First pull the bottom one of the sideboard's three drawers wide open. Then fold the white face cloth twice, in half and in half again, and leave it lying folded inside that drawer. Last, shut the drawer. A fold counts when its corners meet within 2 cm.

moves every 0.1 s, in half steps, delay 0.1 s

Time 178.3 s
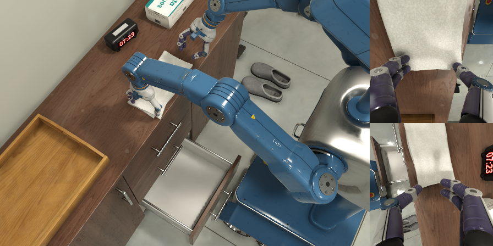C564 R497766454453588488427469561036t500473645i512526647m488526646e590674422 L458781406499600500581500441085t500552646i512450647m488449647e525698359

L496500501
L498502501
L500504500499500498500
L504504499
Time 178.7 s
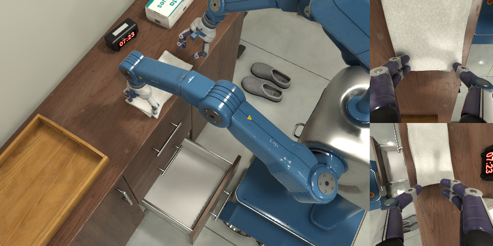C564 R497766454453588488427469561036t500473645i512526647m488526646e590674422 L455782408499600500581500441085t500552646i512450647m488449647e523702360

L509506495
hold
hold
hold
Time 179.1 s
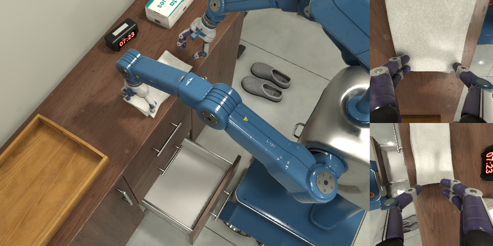C564 R497766454453588488427469561036t500473645i512526647m488526646e590674422 L454782409500600500581500441085t500552646i512450647m488449647e522706361

L517498489t500494500i500504500m500505500
L517492487
L513488484500508500500i500504500m500505500
L510488481503516503500t500496500i500503500m500503500
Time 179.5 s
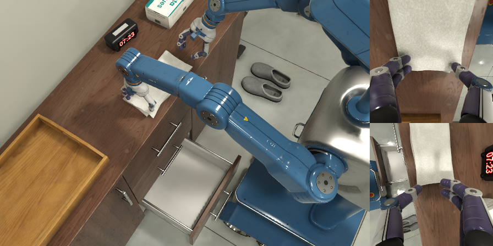C564 R497766454454588488427469561036t500473645i512526647m488526646e590674422 L453780409499600500581501441077t500547646i512453647m488453647e522705360

L505492479506520504500t500485499i500511500m500511500
L500494478506522504500t500499500i500503500m500503500
L499498481503520503500t500489499i500512499m500513499
L501500485501514504500t500508500i500496500m500495500
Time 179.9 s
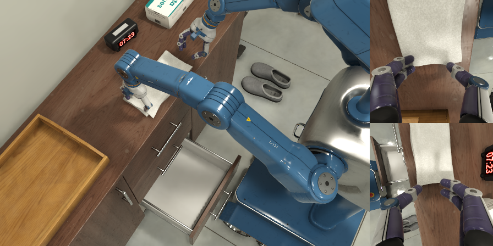C564 R497766454453588488427469561036t500473645i512526647m488526646e590674422 L451777407496600504572506431062t500538645i512459647m488460647e523701358

hold
hold
hold
hold
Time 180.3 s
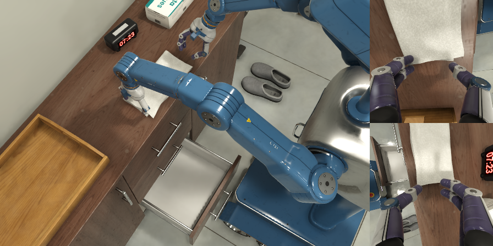C564 R497766454453588488427469561036t500473645i512526647m488526646e590674422 L450777406495600505567507426072t500545645i512457647m488456647e522700357

hold
L512512491502506499500
L514522491502512499500
L512520491
L510514492
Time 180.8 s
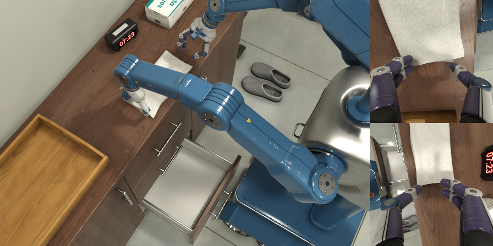C564 R497766454453588488427469561036t500473645i512526647m488526646e590674422 L451780406495600506564508424074t500546645i512456647m488455647e522700356

hold
hold
hold
L507500495
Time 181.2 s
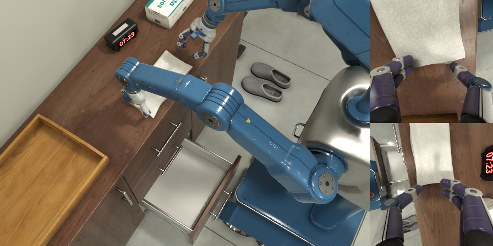C564 R497766454453588488427469561036t500473645i512526647m488526646e590674422 L451782405496600506564507423074t500546645i512456647m488455647e522700356

L507504495
L507506495
L509506495
L509504495
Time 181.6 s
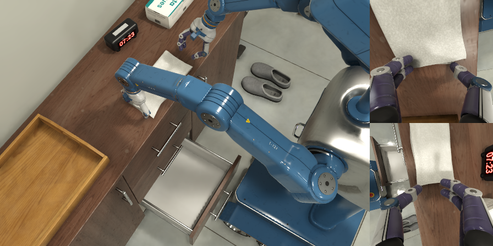C564 R497766454453588488427469561036t500473645i512526647m488526646e590674422 L451783405496600506564508423074t500546645i512456647m488455647e522700357

L509498495
R503500497 L507498495i500499500
hold
hold
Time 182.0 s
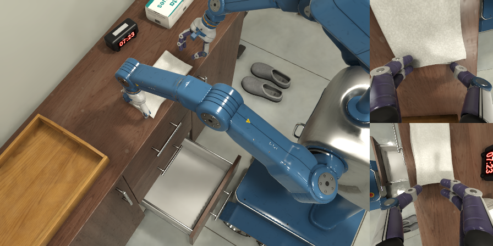C564 R497766454454588488427469561036t500473645i512526647m488526646e589674422 L451783405496600506564507423074t500546645i512455647m488455647e522700357

R505498496
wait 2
L507500495501502502500t500500501
L507500495501502504500
L509500495503500503500
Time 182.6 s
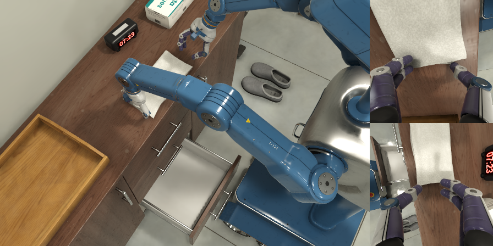C564 R498766454453588488427469561036t500473645i512526647m488526646e590674422 L451783405495600506563508423074t500546646i512455647m488455647e522700356

hold
hold
Li500497500m500498500
Li500488500m500488500
Li500488500
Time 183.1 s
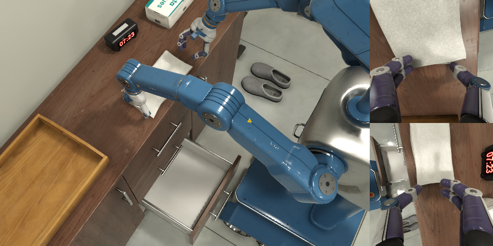C564 R498766454453588488427469561036t500473645i512526647m488526646e590674422 L451783405494600507563509423074t500546646i512454647m488455647e522699356

Li500489500m500489500
Li500491500m500492500
Li500492500m500493500
Li500493500m500493500
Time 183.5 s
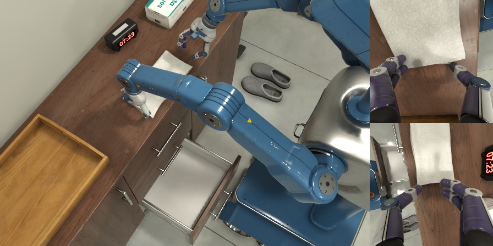C564 R498766454453588488427469561036t500473645i512526647m488526646e590674422 L451783405494600507563509423087t500546646i512441647m488441647e522699356

Li500495500m500493500
hold
hold
hold
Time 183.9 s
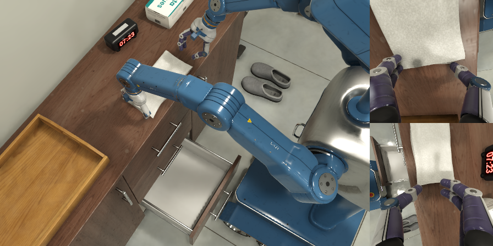C564 R498766454453588488427469561036t500473645i512526647m488526646e590674422 L451782405494600507563509423097t500546646i512433647m488432647e522699356

L506502498
hold
hold
L501496504500504500500t500506499i500504499m500505499
L499492509500508500500t500500499i500510499m500511499
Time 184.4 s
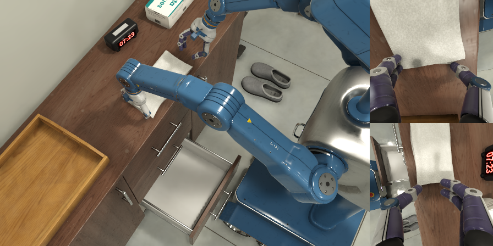C564 R498766454453588488427469561036t500473645i512526647m488526646e590674422 L451782405494600507563509423097t500547646i512433647m488432647e522699356

L504488505501506502500i500511500m500511500
L509486496i500512500m500512500
Li500512500m500512500
L512496491t500498501i500511500m500512500
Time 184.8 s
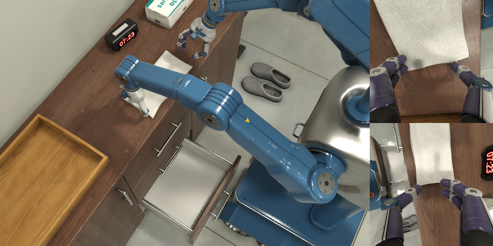C564 R497766454454588488427469561036t500473645i512526647m488526646e590674422 L450781407494600507560509420086t500548645i512445647m488445647e522700357

Lt500497500i500510500m500510500
L511500494t500495500i500505500m500505500
L512500491497502499500t500503500i500501500m500501500
Lt500495500i500508499m500509499
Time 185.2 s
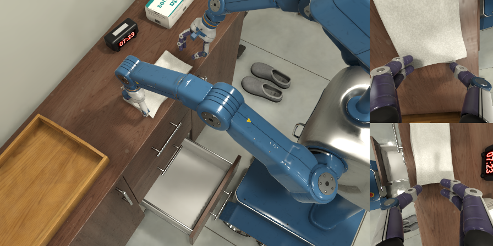C564 R498766454454588488427469561036t500473645i512526647m488526646e590674422 L450781407494600507560509420071t500545645i512457647m488457647e522699357

L512502491t500499500i500502500m500502500
L512506491499500498500t500499500
L510504492t500499500
L510504492497500499500
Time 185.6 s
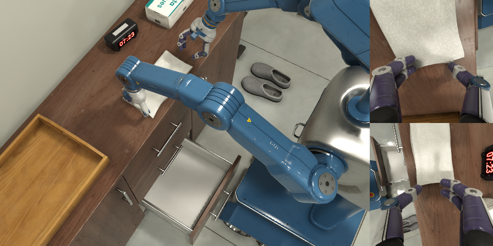C564 R498766454453588488427469561036t500473645i512526647m488526646e590674422 L451781406495600506559507420066t500543646i512460647m488460646e522700357

L511504494
hold
hold
hold
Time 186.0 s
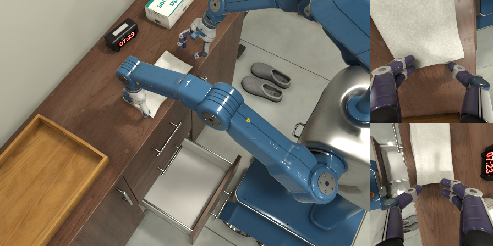C564 R498766454453588488427469561036t500473645i512526647m488526646e590674422 L451782406496600505559506420066t500542646i512459647m488459647e522700357

L509502495
L509504495
L509506495
L509508495
L509508495
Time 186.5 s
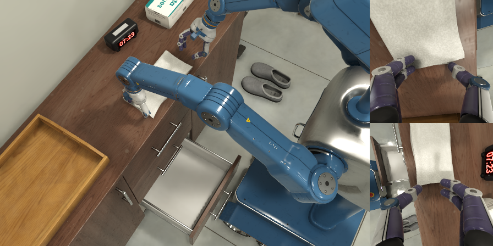C564 R498766454453588488427469561036t500473645i512526647m488526646e590674422 L451783405496600505559506420066t500542645i512459647m488459647e522701357

R503500497 L507498495
L507498495
hold
hold
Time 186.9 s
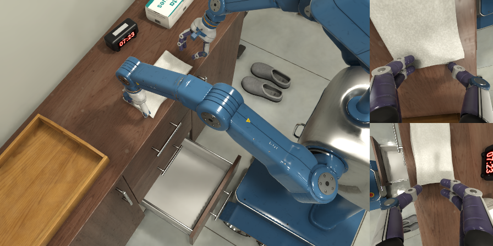C564 R498766454453588488427469561036t500473645i512526647m488526646e590674422 L451783405496600504559506420066t500542645i512459647m488459647e522701357

hold
hold
hold
L508504493500498500500
L508506493
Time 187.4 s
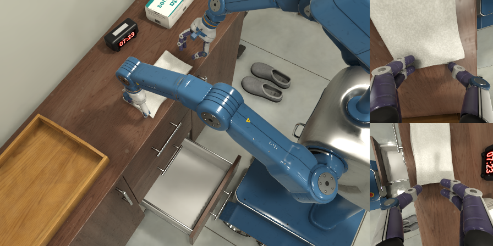C564 R498766454453588488427469561036t500473645i512526647m488526646e590674422 L451783406496600505559506420066t500542645i512459647m488459647e522701357

L508506493502498499500
hold
Lt500501500
hold
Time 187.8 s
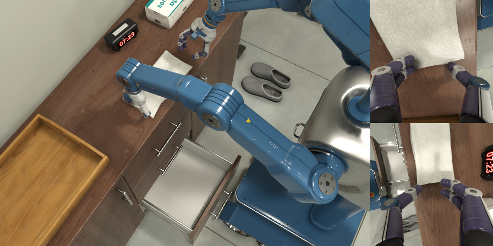C564 R498766454453588488427469561036t500473645i512526647m488526646e590674422 L451783405496600505560507421065t500541645i512459647m488459647e522700357

hold
R503498497 Lt500512500i500490500m500490500
L509506496497500499500t500517500i500485500m500485500
L507508497t500518500i500484500m500484500
L507506497497498499500t500513499i500488499m500488499
L509508495i500493499
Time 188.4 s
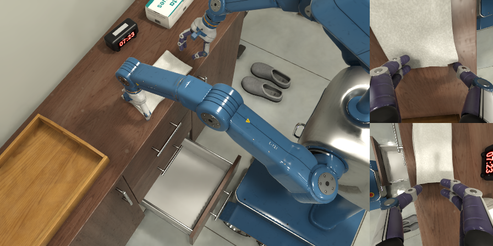C564 R498766454453588488427469561036t500473645i512526647m488526646e590674423 L451783405496600505561506421091t500555645i512447647m488447647e522702357

L507508497499496498500t500503499
L509508495499496496500t500495500i500499499m500499500
L511510494497496497500t500493501m500501501
L512512493497496497500t500493501i500502500m500503501
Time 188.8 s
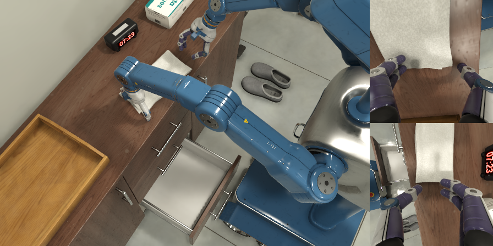C564 R498766454453588488427469561036t500473645i512526647m488526646e590674423 L450783406497600504563505422103t500561644i512441646m488441646e521704358

L514512491497496497500i500502501m500504501
L514514491t500495501i500503501m500505500
Li500503501m500505500
L517514487499498496500t500495501i500506501m500505501
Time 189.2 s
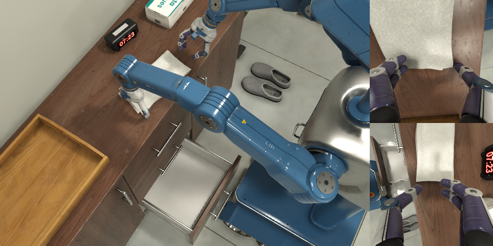C564 R498766454453588488427469561036t500473645i512526647m488526646e590674423 L449783407497600503564504424095t500556645i512444646m488443646e520707359

Lt500484501i500515501m500513501
Lt500474499i500523500m500521501
Lt500479499i500519500m500518500
Lt500490498i500511499m500511499
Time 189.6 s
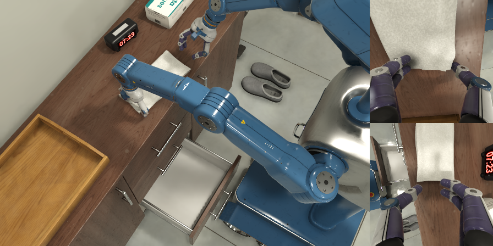C564 R498766454453588488427469561036t500473645i512526647m488526646e590674422 L449783407497600503565504424072t500543646i512455647m488453647e520708359

Lt500501499m500505499
Lt500495499i500511499m500511499
Lt500497500i500508500m500508500
Lt500499500i500505500m500505500
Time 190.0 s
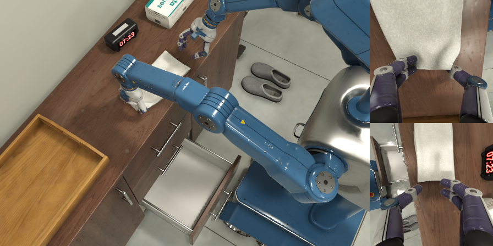C564 R498766454453588488427469561036t500473645i512526647m488526646e590674423 L448783408497600504565505424051t500533644i512466646m488464646e520708359

Lt500500501i500504500m500503500
L521516483497500497500i500503500
L520510484503500501500t500500501i500502500
L518502485507500506500
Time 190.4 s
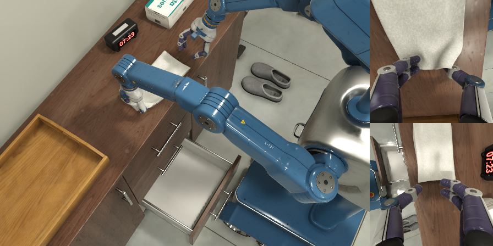C564 R498766454453588488427469561036t500473645i512526647m488526646e590674423 L448783408496600505565506424044t500531645i512471646m488468646e520708359

L521498481509500507500
L521498477507500506500i500502501
L519496476504500505500
L515494477
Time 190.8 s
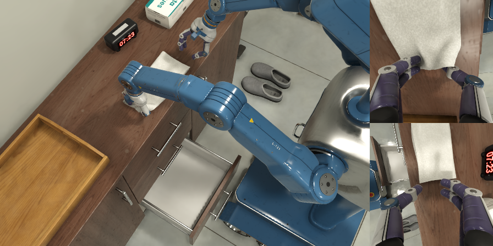C564 R498766454453588488427469561036t500473645i512526647m488526646e590674423 L451783405491599510565514425042t500529645i512471647m488470646e523696355

L514488480497500497500t500501500m500501501
L509480484493500494500
L503474490493500494500
L499472496493500494500i500501500m500501500
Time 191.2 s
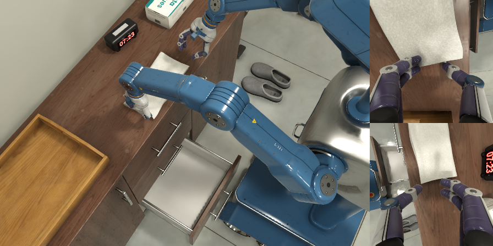C564 R498766454453588488427469561036t500473645i512526647m488526646e590674423 L452780401493599508565510425042t500530645i512473647m488470647e524693353

L502482499494500496500t500504500i500494500m500496500
L506494498t500516500i500482500m500484500
Lt500523500i500475500m500477500
hold
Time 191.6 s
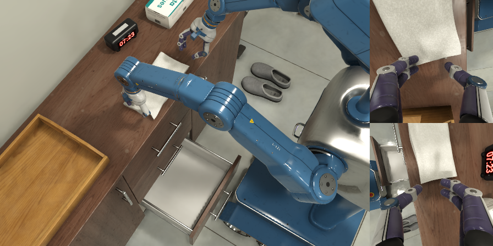C564 R498766454454588488427469561036t500473645i512526647m488526646e590674422 L452777402496600504565506424060t500540646i512463647m488462647e523695354

hold
hold
L507498495500502500500t500499500i500500499m500500499
L513498495500516500500t500484500i500511500m500511500
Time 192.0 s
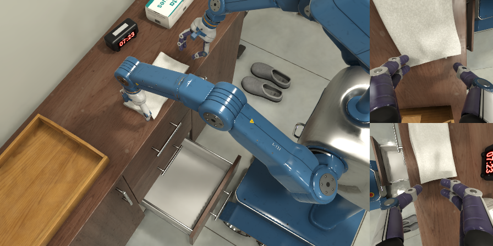C564 R498766454454588488427469561036t500473645i512526647m488526646e590674422 L452777401496600504565506424089t500554645i512448647m488448647e523695354

R505498496 L519498493503532501500t500486500m500512500
L521496492503542501500i500512500m500512500
L522496491503548501500i500512500m500512500
L525496493503550501500i500512500m500512500
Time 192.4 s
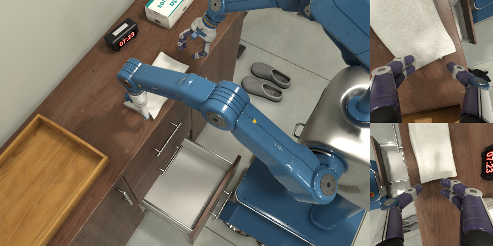C564 R498766454453588488427469561036t500473645i512526647m488526646e590674423 L454777401497600506544507411063t500540645i512460647m488460647e525692353

L525496493502552499500t500491500i500512500m500512500
L523496493502552499500t500489500i500505500m500505500
L523498493502552499500t500489500i500505500m500505500
L522498491502552499500t500495499i500507499m500507499
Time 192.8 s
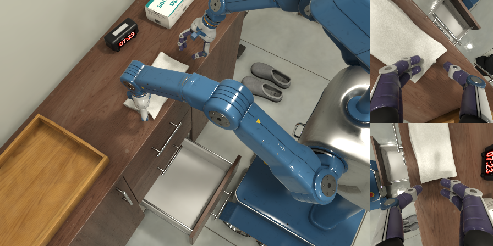C564 R498766454454588488427469561036t500473645i512526647m488526646e590674423 L459777400500600509507509401043t500531645i512471647m488471647e526689352

L522496491503550501500t500497500i500503500m500503500
L523496493503550501500t500492498i500507498m500506498
L521496494502546499500t500499500i500499500m500499500
L518496495500538500500
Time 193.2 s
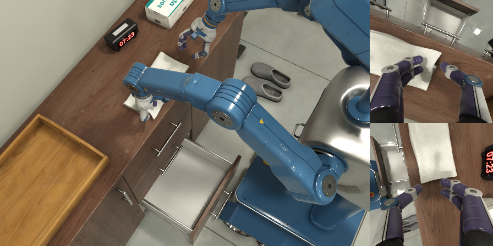C564 R498766454453588488427469561036t500473645i512526647m488526646e590674423 L463776399503599510470510405030t500524644i512477646m488477646e528686351

L515498494500528500500t500503501m500497501
L511498496500518500500
hold
hold
